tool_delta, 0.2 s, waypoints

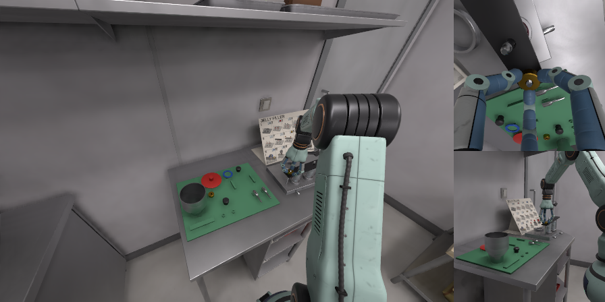R 319 531 544, 0 100 0, -55 0 -84, 23, tips 0 -19 146, 17 11 145, -17 10 146. Base. Camera 665, 0 60 80, 100 0 0

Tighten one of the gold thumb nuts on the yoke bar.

R501499499500500491485t500510496i489490493m514492493 B500500500
